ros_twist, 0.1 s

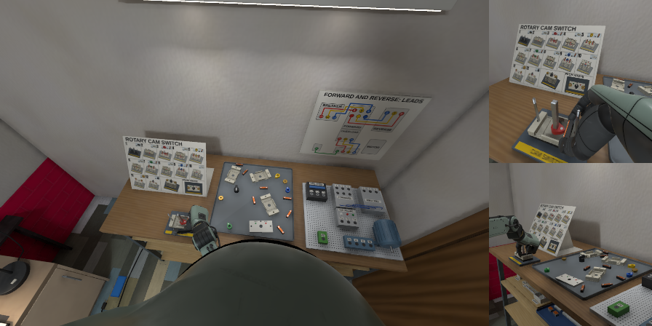R 401 348 40, -5 53 -85, 100 9 0, 23, tips 19 27 149, 20 86 150, 8 54 76, -14 51 67. Base. Camera 103 15 953, 60 13 -79, 21 -98 0

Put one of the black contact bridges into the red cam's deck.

twist: {linear: {x: 0.003, y: 0.001, z: 0.025}, angular: {x: 0.00, y: 0.00, z: 0.00}}
gripper: {position: 0.009}
thumb: {thumb_x: 0.000, thumb_y: 0.000, thumb_z: 0.000}
index: {index_x: 0.000, index_y: 0.000, index_z: 0.000}
middle: {middle_x: 0.000, middle_y: 0.000, middle_z: 0.000}
ring: {ring_x: 0.000, ring_y: 0.000, ring_z: 0.000}
cmd_vel: {linear: {x: 0.000, y: 0.000}, angular: {z: 0.00}}
